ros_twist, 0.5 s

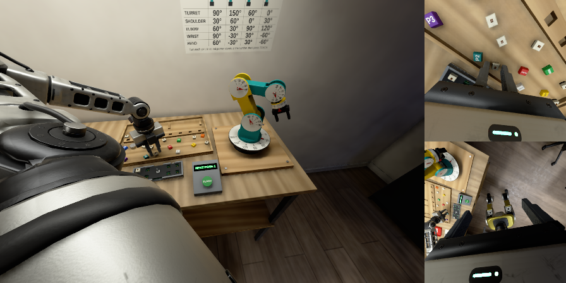R 402 -41 536, 0 0 -100, 0 -100 0, 110. L 220 529 34, 0 0 -100, 99 -10 0, 25. Base. Head 45 43. Camera 99 59 482, 52 52 -68, 71 -71 0

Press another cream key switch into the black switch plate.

right_twist: {linear: {x: 0.000, y: 0.000, z: 0.000}, angular: {x: 0.00, y: 0.00, z: 0.00}}
right_gripper: {position: 0.110}
left_twist: {linear: {x: 0.000, y: 0.000, z: -0.009}, angular: {x: 0.00, y: 0.00, z: 0.00}}
left_gripper: {position: 0.025}
cmd_vel: {linear: {x: 0.000, y: 0.000}, angular: {z: 0.000}}
head: {pan: 0.00, tilt: 0.00}
